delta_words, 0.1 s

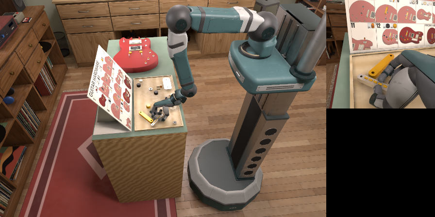R -53 857 741, -29 82 -49, -86 0 50, 3, tips 18 32 107, 18 57 109, 6 44 64. Base. Camera 1728, -2 72 69, 100 2 0

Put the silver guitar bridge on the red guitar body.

R up 6 tipaway 0 close 3t500503498i501493496m500500501 B500500500
